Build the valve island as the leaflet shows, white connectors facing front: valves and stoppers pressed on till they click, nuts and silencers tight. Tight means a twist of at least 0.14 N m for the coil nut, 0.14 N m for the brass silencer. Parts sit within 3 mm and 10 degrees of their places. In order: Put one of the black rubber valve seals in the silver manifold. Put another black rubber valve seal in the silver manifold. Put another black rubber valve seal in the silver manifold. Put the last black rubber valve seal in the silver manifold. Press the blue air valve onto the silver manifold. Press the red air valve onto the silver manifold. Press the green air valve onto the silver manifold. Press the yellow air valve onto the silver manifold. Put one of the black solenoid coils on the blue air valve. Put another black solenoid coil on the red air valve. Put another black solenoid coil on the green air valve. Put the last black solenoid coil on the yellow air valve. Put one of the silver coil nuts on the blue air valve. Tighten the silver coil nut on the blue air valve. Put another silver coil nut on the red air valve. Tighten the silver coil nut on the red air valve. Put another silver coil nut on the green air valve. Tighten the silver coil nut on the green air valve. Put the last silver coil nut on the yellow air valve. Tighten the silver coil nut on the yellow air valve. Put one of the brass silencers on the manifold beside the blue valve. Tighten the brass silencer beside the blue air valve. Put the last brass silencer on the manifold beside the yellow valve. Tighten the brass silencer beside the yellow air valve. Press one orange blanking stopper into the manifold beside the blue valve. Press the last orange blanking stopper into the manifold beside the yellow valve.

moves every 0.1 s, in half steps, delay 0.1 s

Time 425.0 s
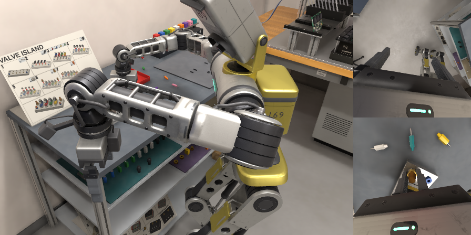C536 R444692553500600500600500497023e510634583 L464625367500600500499500600110e532581348

hold
hold
hold
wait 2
R499480498
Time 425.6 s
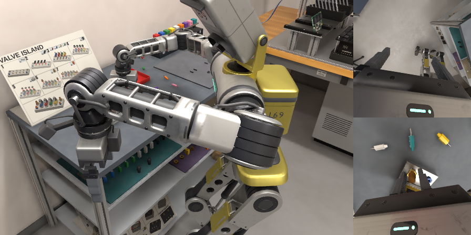C536 R444692553500600500600500497031e510634583 L464625367500600500499500600110e532581348

R499456498
R498428501
R502412506500502500500
R525418522500512500500
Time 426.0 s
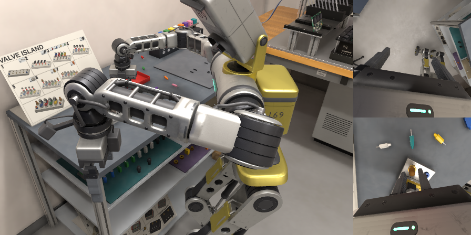C536 R444683553500600500600500497031e509632583 L464625367500600500499500600110e532581348

R550438541500522500497
R570468557500532500507
R580494566499538498500
R586506568499540498500
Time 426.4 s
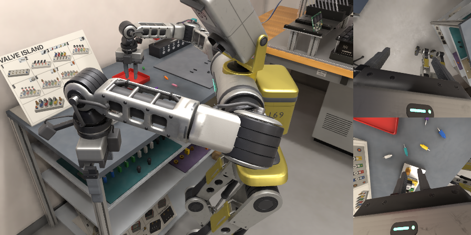C536 R456669563499600500597501477028e525626591 L464625367500600500499500600110e532581348

R586506569499538498500
R584506568500538500500
R581508567500540500500
R582510569499540498500
